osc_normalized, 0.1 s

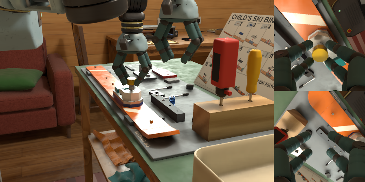R 413 -336 1009, 0 0 -100, -71 70 0, 29, tips 18 -22 131, 19 22 131, -19 22 131, -19 -22 131. L 356 -177 916, 0 0 -100, -82 57 0, 20, tips 19 18 131, 19 -18 131, -19 -18 131, -19 18 131. Base. Camera 89 -955 1140, 32 90 -30, 94 -34 0

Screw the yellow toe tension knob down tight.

[0.000, 0.000, 0.000, 0.000, 0.000, 0.000, 0.49, 0.000, 0.000, 0.000, 0.000, 0.000, 0.000, 0.000, 0.000, 0.000, 0.000, 0.000, 0.000, 0.003, 0.001, -0.001, 0.002, -0.005, 0.354, 0.64, 0.000, 0.000, 0.000, 0.000, 0.000, 0.000, 0.000, 0.000, 0.000, 0.000, 0.000, 0.000, 0.000, 0.000, 0.000]
